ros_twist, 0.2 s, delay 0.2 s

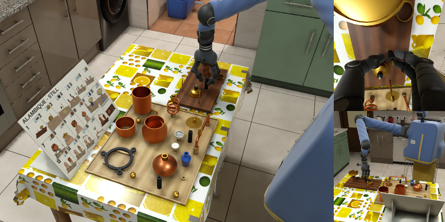R 754 -269 76, -5 -6 -100, -94 -35 7, 24, tips 0 -23 176, 15 23 178, -15 24 178. Base. Camera -27 792 1046, 52 -53 -67, -71 -71 0

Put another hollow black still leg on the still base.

twist: {linear: {x: -0.001, y: 0.001, z: 0.049}, angular: {x: 0.00, y: 0.00, z: 0.00}}
gripper: {position: 0.024}
thumb: {thumb_x: 0.000, thumb_y: 0.000, thumb_z: 0.000}
index: {index_x: 0.000, index_y: 0.000, index_z: 0.000}
middle: {middle_x: 0.000, middle_y: 0.000, middle_z: 0.000}
cmd_vel: {linear: {x: 0.000, y: 0.000}, angular: {z: 0.00}}
